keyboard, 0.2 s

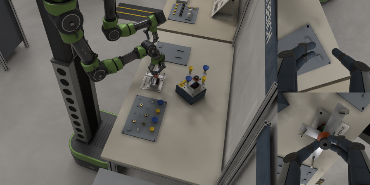R 125 1244 1232, -3 100 2, -95 -2 -30, 17, tips 0 -16 145, 12 17 146, -12 19 146. L 100 1254 1575, 0 100 0, -67 0 75, 36, tips 0 27 145, 12 -26 147, -12 -26 146. Base. Camera 1374, 1 76 65, 100 -1 0

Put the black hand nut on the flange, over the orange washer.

R> f2 x15 L> x1
